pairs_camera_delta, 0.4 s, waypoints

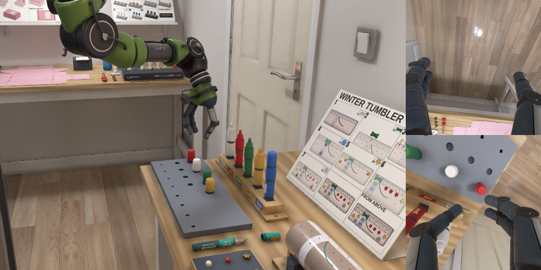R -9 -11 1281, -9 92 37, -77 -30 56, 35, tips 0 -26 146, 12 26 146, -12 25 146. L -524 -359 1842, -2 94 33, -93 10 -35, 126, tips 0 75 145, 12 -74 147, -12 -74 147. Base. Camera 519, 2 -94 -33

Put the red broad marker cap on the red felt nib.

R: position x=-25 y=+39 z=+25 rotation rx=-0.2 ry=-1.3 rz=-2.0 grip=+1 thumb thumb_x=+0 thumb_y=+0 thumb_z=+0 index index_x=+0 index_y=+0 index_z=+0 middle middle_x=+0 middle_y=+0 middle_z=+0 | base forward=+0 left=+0 turn_left=+0.0
